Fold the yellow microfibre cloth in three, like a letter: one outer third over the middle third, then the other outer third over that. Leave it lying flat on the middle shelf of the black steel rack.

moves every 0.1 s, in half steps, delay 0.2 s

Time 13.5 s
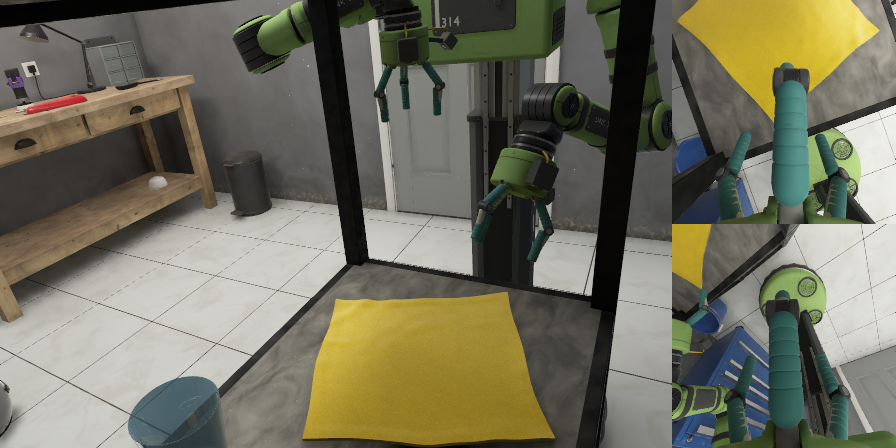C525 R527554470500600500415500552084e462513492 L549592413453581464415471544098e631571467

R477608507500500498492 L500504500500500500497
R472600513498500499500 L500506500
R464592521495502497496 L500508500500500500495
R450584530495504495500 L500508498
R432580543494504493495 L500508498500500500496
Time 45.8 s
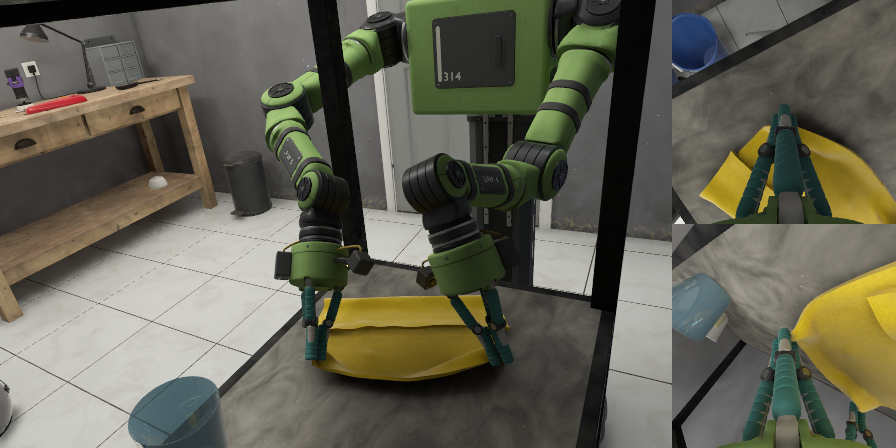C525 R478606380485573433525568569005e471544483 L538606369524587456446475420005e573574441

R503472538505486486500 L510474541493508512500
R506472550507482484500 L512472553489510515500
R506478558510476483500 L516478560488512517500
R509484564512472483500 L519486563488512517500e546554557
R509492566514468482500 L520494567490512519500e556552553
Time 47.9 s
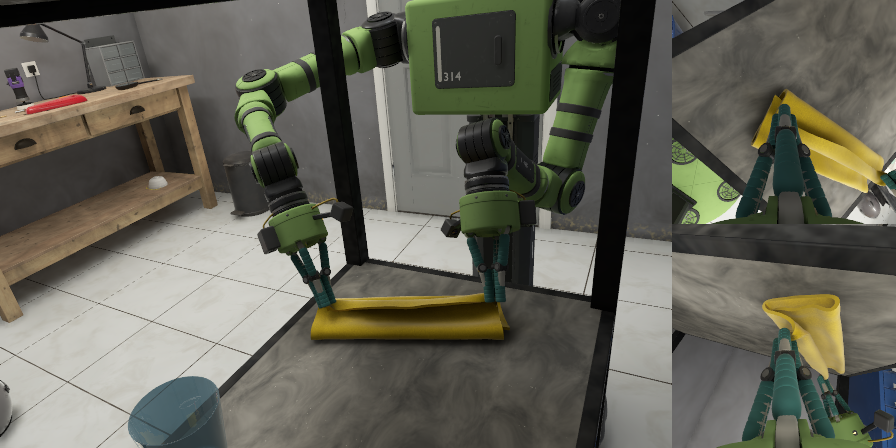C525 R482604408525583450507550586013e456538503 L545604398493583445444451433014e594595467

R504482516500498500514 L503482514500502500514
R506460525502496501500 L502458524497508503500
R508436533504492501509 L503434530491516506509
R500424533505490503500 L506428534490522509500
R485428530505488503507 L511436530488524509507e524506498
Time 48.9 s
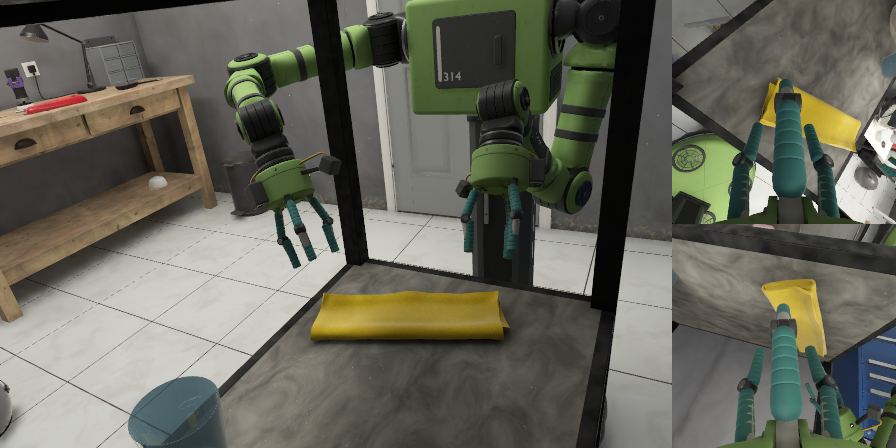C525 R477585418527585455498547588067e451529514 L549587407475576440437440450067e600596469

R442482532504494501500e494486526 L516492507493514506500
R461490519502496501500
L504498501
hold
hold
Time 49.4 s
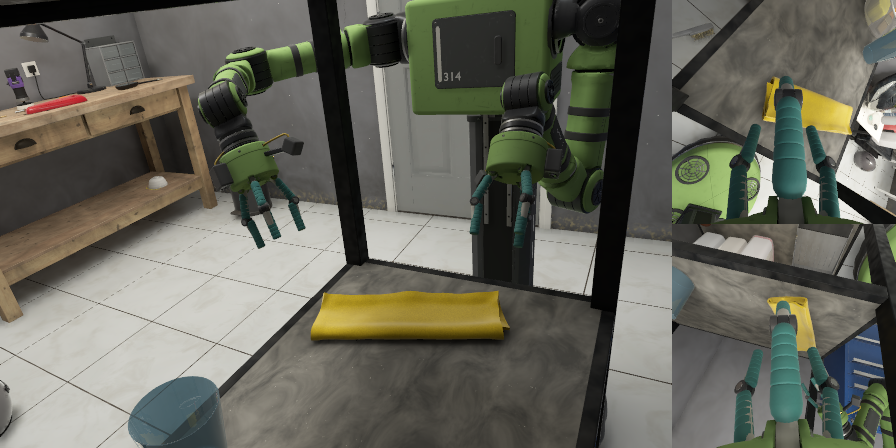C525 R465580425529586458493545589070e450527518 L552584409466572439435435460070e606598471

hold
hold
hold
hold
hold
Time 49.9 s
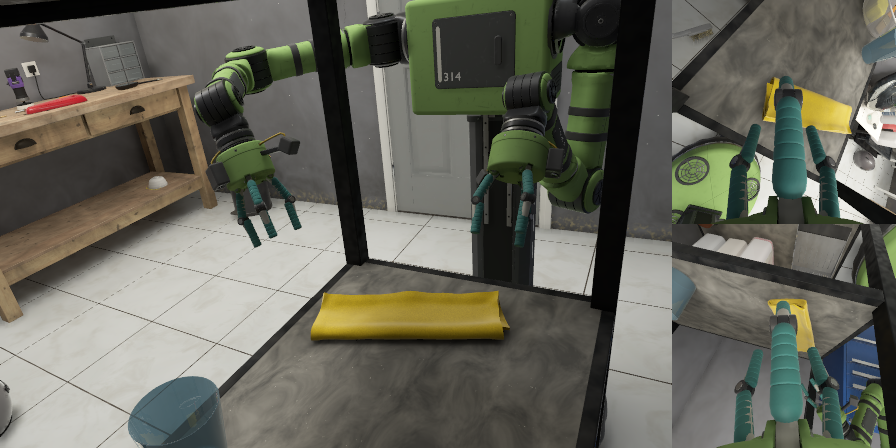C525 R464580425528586458493545589070e450527518 L552584409466572439435435460070e606598470

hold
hold
hold
hold
hold
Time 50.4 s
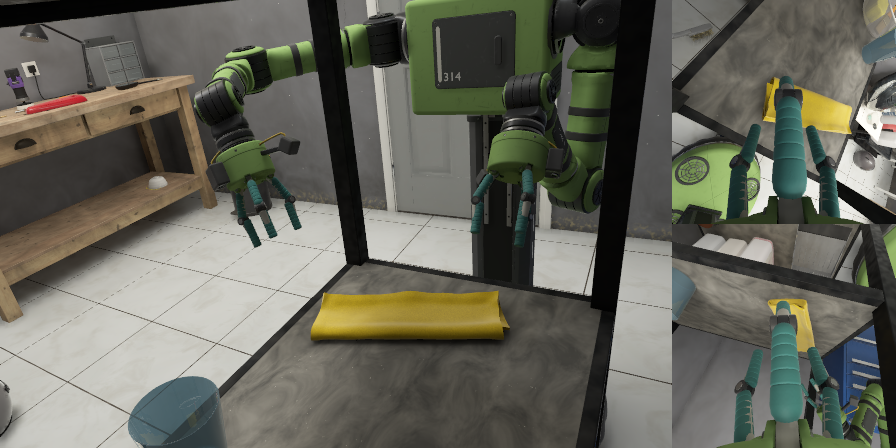C525 R464580425528586458493545589070e450526518 L552584409466572439435435460070e606598470

done
